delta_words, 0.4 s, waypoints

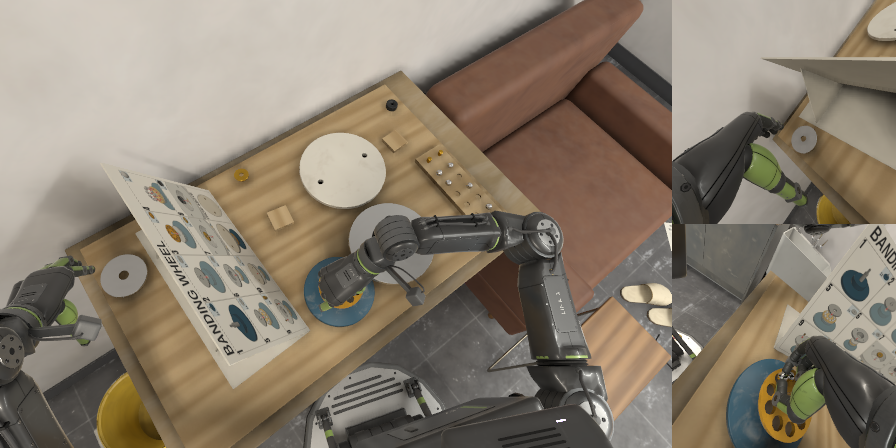R 72 834 197, 0 100 1, -86 0 -50, 3, tips 19 33 106, 18 58 108, 7 45 63, -10 43 56, -22 42 51. L -361 685 148, 1 100 0, 22 0 -98, 96, tips 15 12 123, 21 -106 124, 4 -106 125, -13 -107 122, -28 -104 102. Base. Camera 904, 7 91 41, 100 -8 0

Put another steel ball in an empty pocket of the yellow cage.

R left 1 down 4 away 1 open 4t500496500i500503500m500500500r500500499l501499500 L right 0 tipaway 0 B500500500
